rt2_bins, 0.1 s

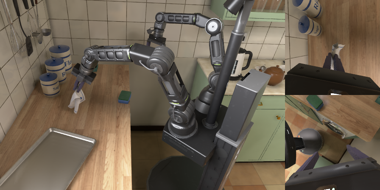R 516 -140 175, 1 17 -98, 100 -2 1, 110. L 569 445 154, 43 16 -89, -78 -44 -46, 11. Camera -315 967 824, 52 -63 -58, -75 -66 5

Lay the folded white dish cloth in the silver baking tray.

0 128 128 128 128 128 128 0 118 148 129 131 124 124 240
